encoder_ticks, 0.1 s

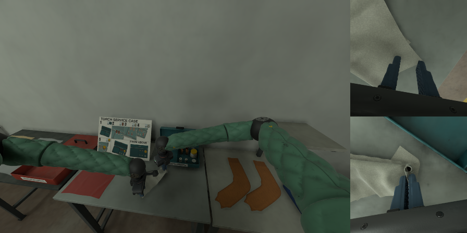R joints 82 25 -104 108 -104 76 -129, 653 44 51, 0 0 -100, 57 -82 0, 3. L joints 86 48 -118 130 64 -69 -3, 528 164 27, 3 0 -100, -100 2 -3, 28. Torso joints 750. Camera 156 -2 715, 87 -4 -49, -5 -100 0
2979,2327,859,3273,870,2908,579,3,3025,2590,707,3527,2778,1264,2017,28,750

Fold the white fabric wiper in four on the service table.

2979,2327,859,3273,870,2908,579,5,3022,2589,704,3525,2768,1269,2002,28,750
